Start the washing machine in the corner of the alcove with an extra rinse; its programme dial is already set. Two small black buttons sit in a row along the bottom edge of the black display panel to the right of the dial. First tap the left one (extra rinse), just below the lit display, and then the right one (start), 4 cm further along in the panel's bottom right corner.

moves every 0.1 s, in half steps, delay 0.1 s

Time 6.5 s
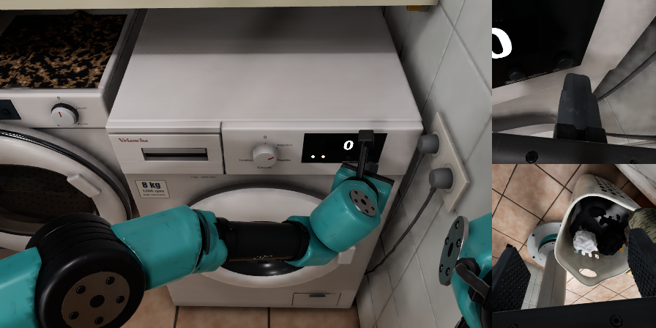C548 R560612275500600500573500432094 L558652381544541580588500452000

hold
hold
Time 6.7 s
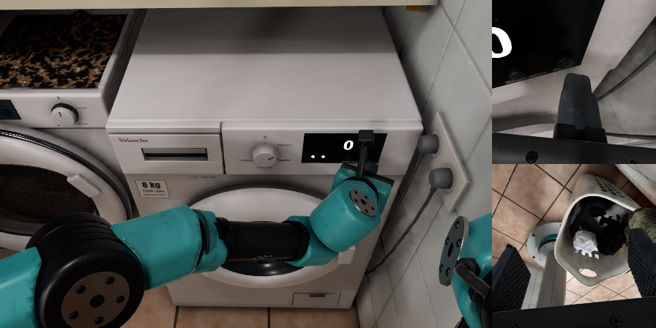C548 R560612275500600500573500432094 L558653381544541580588500452000

hold
L492492479500500500519
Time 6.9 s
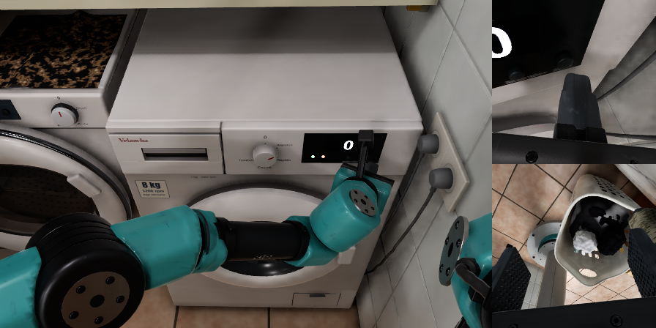C548 R560612275500600500573500432094 L558653381544541580588500452000

L484484456500500500540
L471472444500500500539
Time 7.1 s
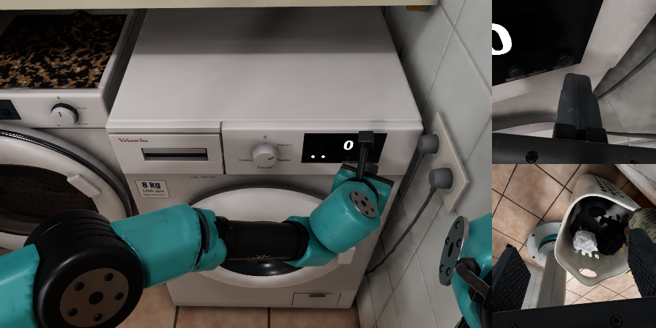C548 R561612275500600500573500432094 L558652379544541580588500452003

L460470436500500500540
L447460434500500500540
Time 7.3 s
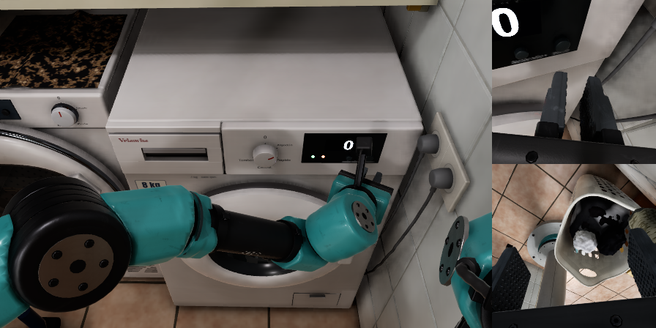C548 R561612275500600500573500432094 L555650373544541580588500452021

L435456435498500500540
L431454446498500500540
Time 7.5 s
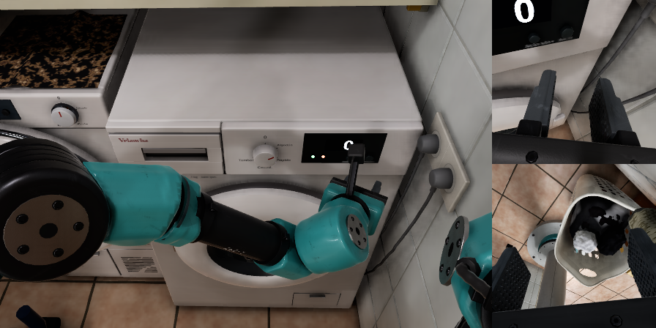C548 R560612275500600500573500432094 L550645366544540580588500452039

L435458457498500500540
L450466471500498500537
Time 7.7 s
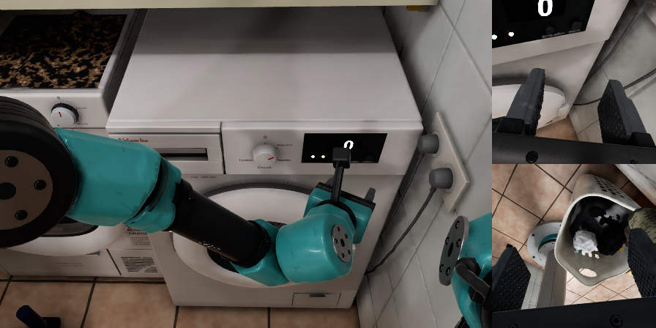C548 R560612275500600500573500432094 L542640359544540580587500451057

L467476484
L480486493
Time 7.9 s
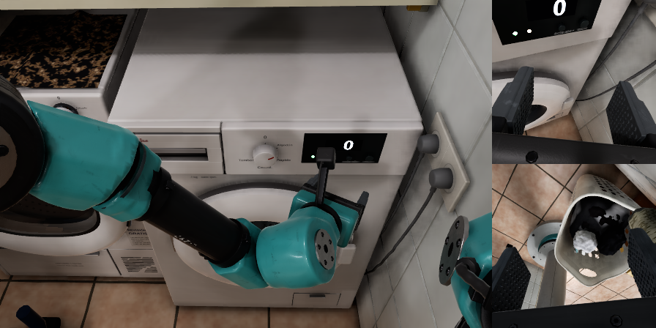C548 R560612275500600500573500432094 L536636356544540580588500452075

hold
hold
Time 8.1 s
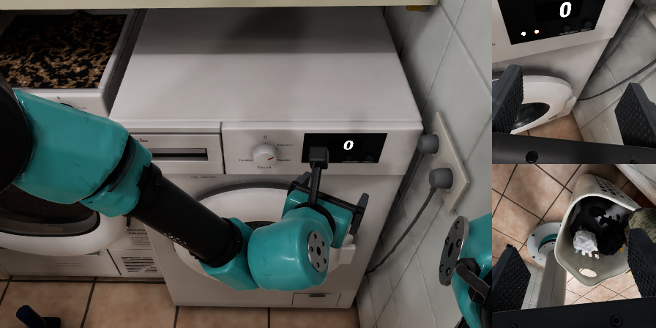C548 R560612275500600500573500432094 L534635355544540580588500452093

hold
hold
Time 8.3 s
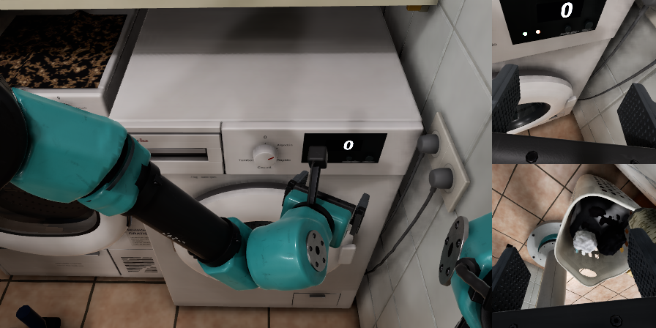C548 R560612275500600500573500432094 L534635355544540580588500452094

hold
hold
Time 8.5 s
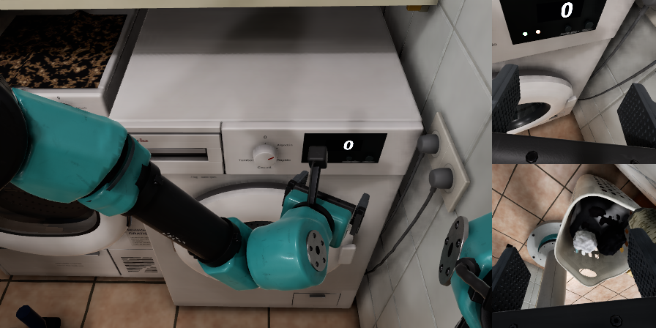C548 R560612275500600500573500432094 L534635355544540580588500452094

hold
hold
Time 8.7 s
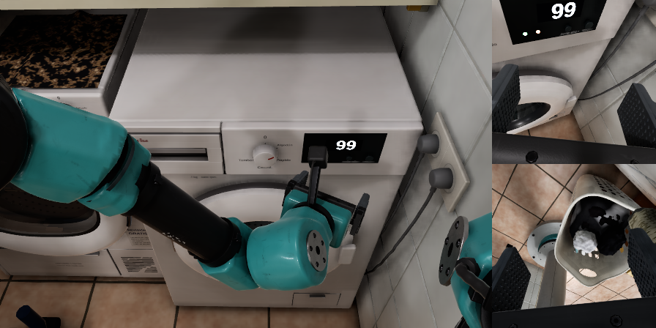C548 R560612275500600500573500432094 L534635355544540580588500452094

hold
hold
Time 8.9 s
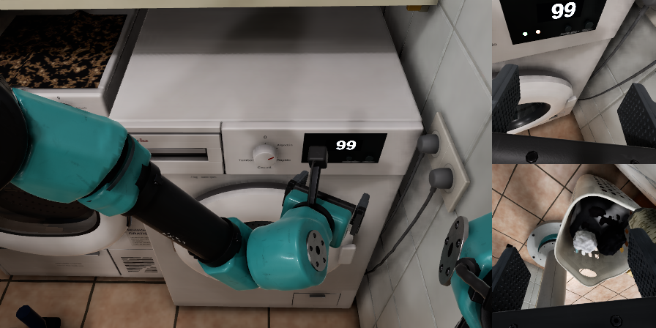C548 R560612275500600500573500432094 L534635355544540580588500452094

hold
hold
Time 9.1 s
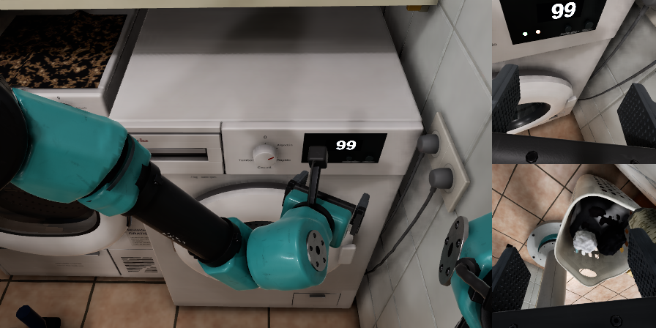C548 R560612275500600500573500432094 L534635355544540580588500452094

hold
hold
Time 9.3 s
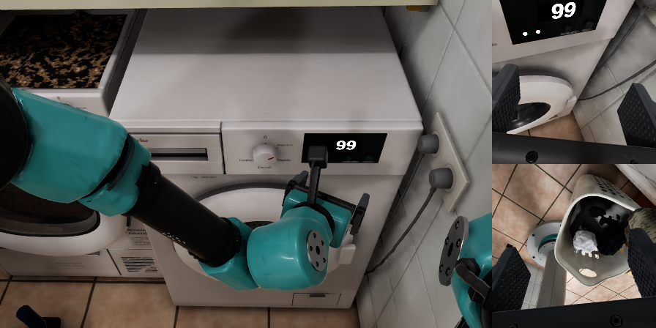C548 R560612275500600500573500432094 L534635355544540580588500452094

hold
hold
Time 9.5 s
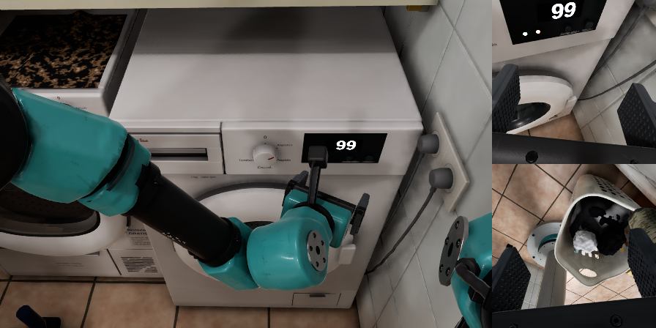C548 R560612275500600500573500432094 L534635355544540580588500452094

hold
hold
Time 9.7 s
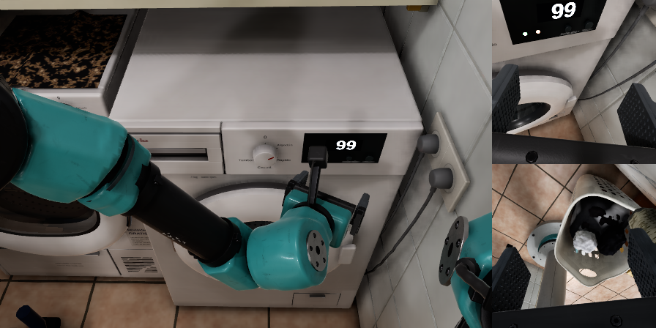C548 R560612275500600500573500432094 L534635355544540580588500452094

hold
hold
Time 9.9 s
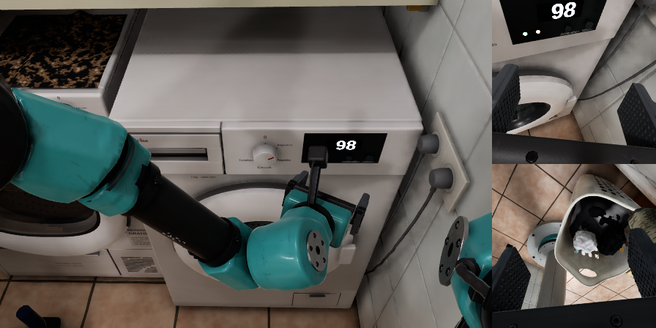C548 R560612275500600500573500432094 L534635355544540580588500452094

hold
hold
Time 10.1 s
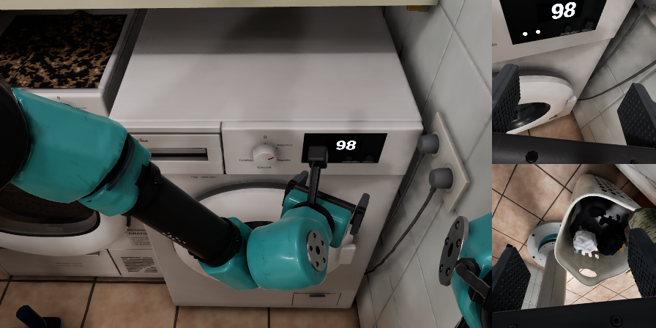C548 R560612275500600500573500432094 L534635355544540580588500452094

hold
hold
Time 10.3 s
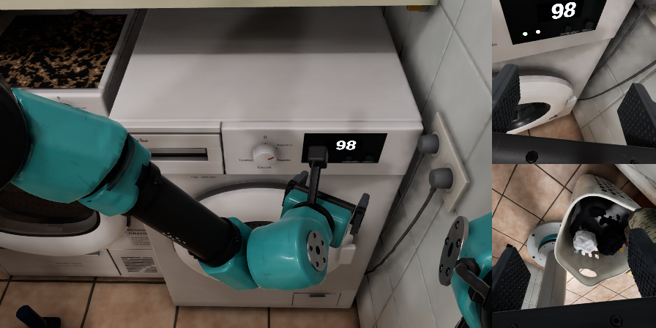C548 R560612275500600500573500432094 L534635355544540580588500452094

hold
hold
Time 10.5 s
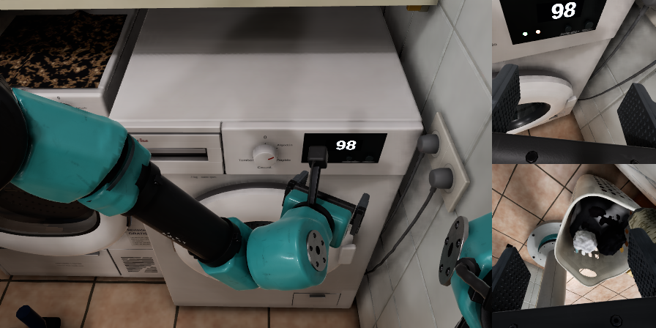C548 R560612275500600500573500432094 L534635355544540580588500452094

hold
hold
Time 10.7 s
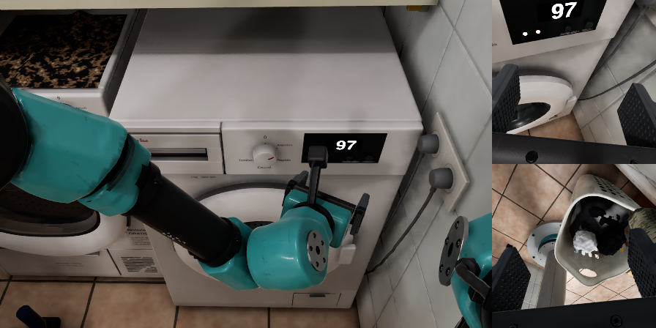C548 R560612275500600500573500432094 L534635355544540580588500452094

hold
hold
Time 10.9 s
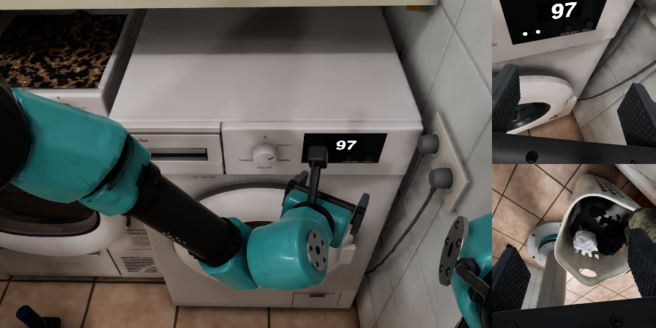C548 R560612275500600500573500432094 L534635355544540580588500452094

hold
hold
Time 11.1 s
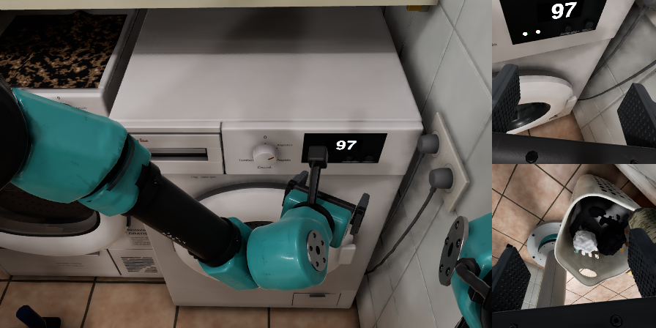C548 R560612275500600500573500432094 L534635355544540580588500452094

hold
hold
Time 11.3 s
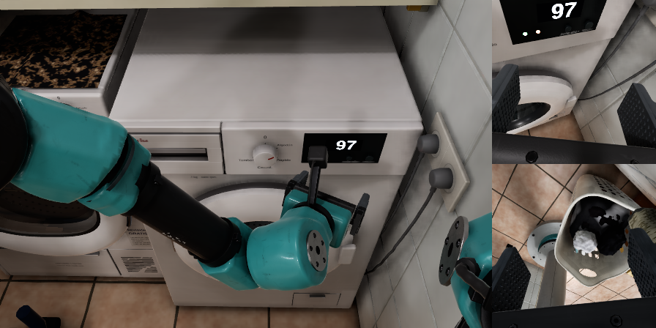C548 R560612275500600500573500432094 L534635355544540580588500452094

hold
hold
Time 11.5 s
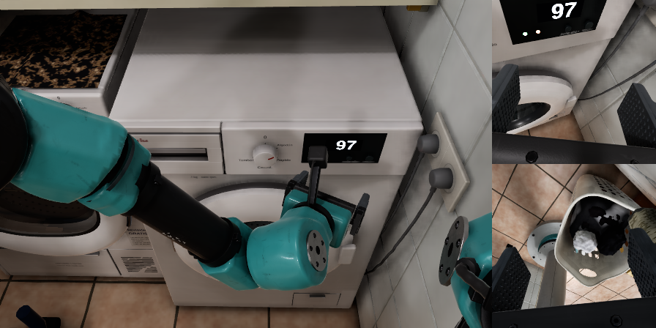C548 R560612275500600500573500432094 L534635355544540580588500452094

hold
hold
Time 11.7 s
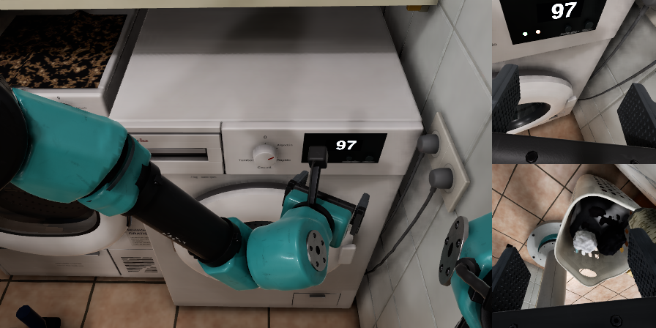C548 R560612275500600500573500432094 L534635355544540580588500452094

hold
hold
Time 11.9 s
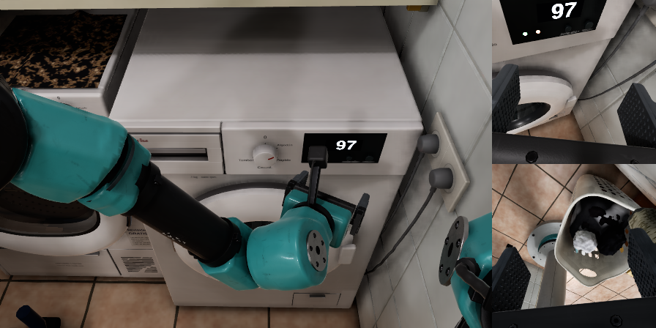C548 R560612275500600500573500432094 L534635355544540580588500452094

done
